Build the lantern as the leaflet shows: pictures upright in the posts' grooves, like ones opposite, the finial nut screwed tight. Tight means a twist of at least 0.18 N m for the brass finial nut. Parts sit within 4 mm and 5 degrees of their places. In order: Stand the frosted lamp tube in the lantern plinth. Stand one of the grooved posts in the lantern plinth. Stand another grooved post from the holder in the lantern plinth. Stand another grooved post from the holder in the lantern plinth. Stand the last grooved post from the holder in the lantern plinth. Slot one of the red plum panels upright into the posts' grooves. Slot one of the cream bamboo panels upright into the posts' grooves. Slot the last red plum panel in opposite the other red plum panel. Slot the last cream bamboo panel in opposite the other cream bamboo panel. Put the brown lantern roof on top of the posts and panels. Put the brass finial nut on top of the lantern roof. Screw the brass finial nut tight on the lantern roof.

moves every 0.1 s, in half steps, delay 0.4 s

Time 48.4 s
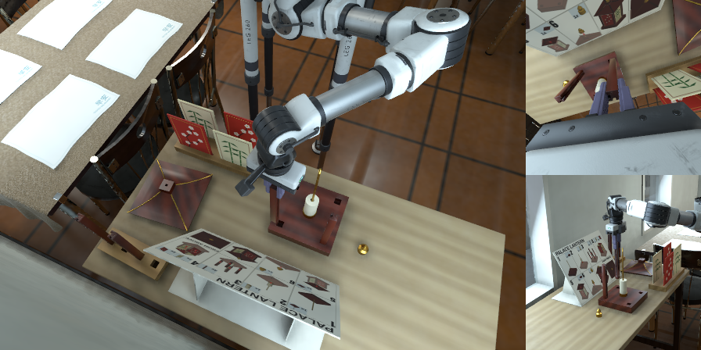C561 R507678335500600500411500545017e583612383

R500502500
hold
hold
hold
hold
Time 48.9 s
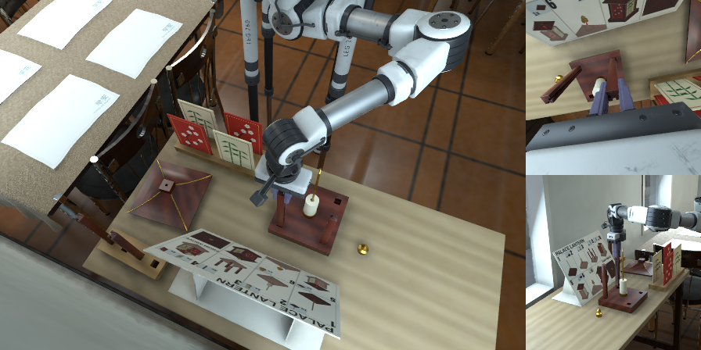C561 R508684335500600500409500541017e584614383

R500502500
R500506500
R500510500
R500512500
R498512501
R500512503
R500512500
R500512500
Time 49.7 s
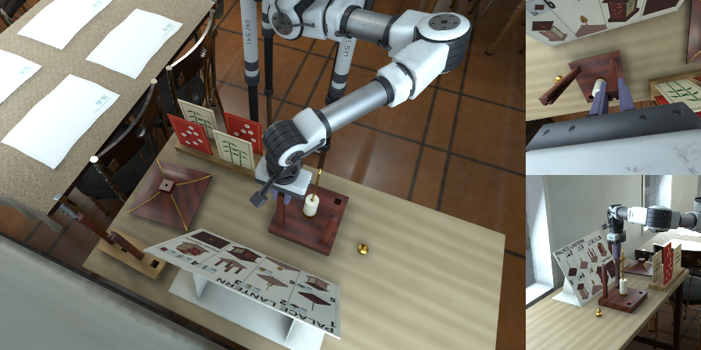C561 R508686335500600500409500541017e584615382

R499512498
R500512500
R500510500
R500510500
R500510500
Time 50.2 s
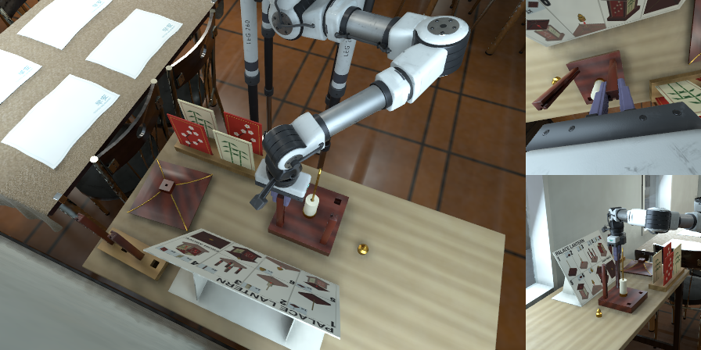C561 R508689335500600500409500541017e584616382

hold
hold
R500500500500500500518
hold
hold
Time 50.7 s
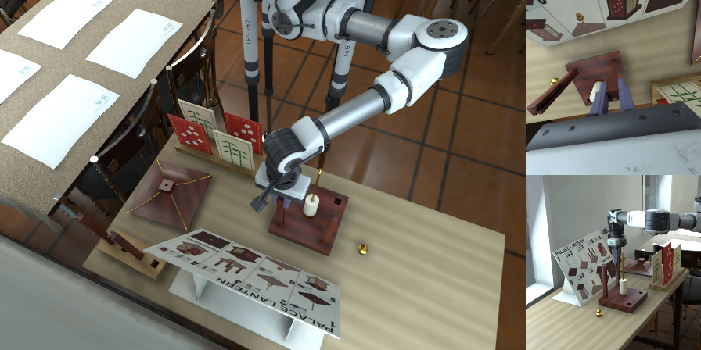C561 R508691335500600500409500541017e584617382

hold
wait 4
R500478500
R499456498
R499450498
R494458499
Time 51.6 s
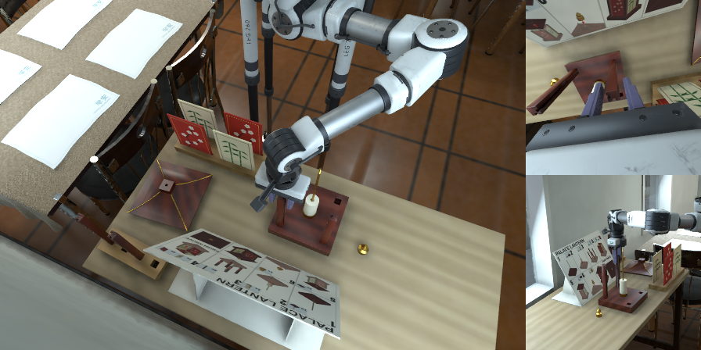C561 R508691335500600500409500541035e584617382

R477464495
R455462488
R427464483500502500500
R407464480
R397464475500502500500
